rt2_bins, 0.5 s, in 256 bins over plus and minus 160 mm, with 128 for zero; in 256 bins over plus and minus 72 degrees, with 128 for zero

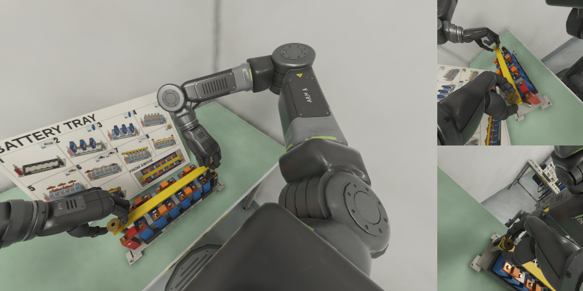R 314 -237 127, 0 0 -100, -99 -14 0, 25, tips 15 26 124, 24 66 126, 6 66 125, -10 40 66, -21 39 59. L 315 58 126, 0 0 -100, 0 100 0, 24, tips 15 -27 124, 24 -66 126, 7 -66 126, -10 -40 65, -21 -39 58. Base. Head -42 45. Camera 85 -55 528, 48 -47 -74, -67 -74 5

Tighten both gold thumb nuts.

0 128 128 128 128 127 53 234 128 133 127 128 127 128 128 127 127 128 128 124 128 128 124 128 128 128 128 128 56 233 128 126 128 128 130 128 127 129 127 128 128 125 129 127 126 128 128 128 128 128
